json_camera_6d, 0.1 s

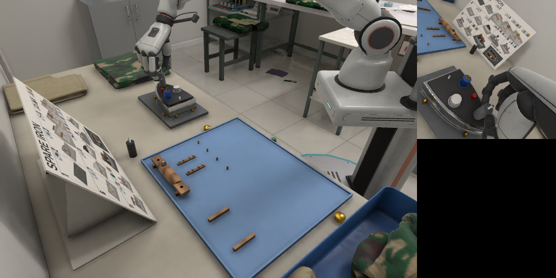R -184 -234 1039, 2 79 61, -56 52 -65, 3, tips 13 49 154, 36 82 156, 9 64 99, -14 59 87, -31 58 79. Base. Camera 551, -2 -79 -61
{"arm": {"position": [-0.184, -0.234, 1.039], "rotation": [0.827, 0.332, -0.453, -0.562, 0.517, -0.646], "gripper": 0.003, "thumb": [0.013, 0.049, 0.154], "index": [0.036, 0.082, 0.156], "middle": [0.009, 0.064, 0.099], "ring": [-0.014, 0.059, 0.087], "little": [-0.031, 0.058, 0.079]}, "base": [0.000, 0.000, 0.000]}

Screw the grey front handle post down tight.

{"arm": {"position": [-0.184, -0.233, 1.040], "rotation": [0.827, 0.332, -0.454, -0.562, 0.517, -0.645], "gripper": 0.000, "thumb": [0.023, 0.053, 0.151], "index": [0.029, 0.078, 0.153], "middle": [0.009, 0.064, 0.098], "ring": [-0.014, 0.059, 0.087], "little": [-0.030, 0.058, 0.079]}, "base": [0.000, 0.000, 0.000]}
